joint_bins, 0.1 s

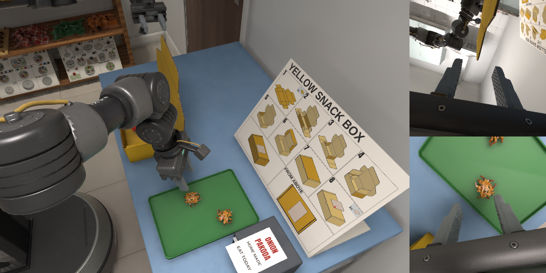R joints 105 28 -120 90 -67 0 0, 617 -279 896, 21 -10 -97, -47 -88 -1, 48. L joints 71 37 -59 62 -52 59 48, 651 174 1062, 1 -100 0, 100 1 -9, 45. Torso joints 690. Base. Camera 543 -665 1528, 20 61 -77, 95 -31 0

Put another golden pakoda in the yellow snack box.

125 125 125 101 127 144 112 110 128 128 128 128 128 128 128 105 128 128 128 128
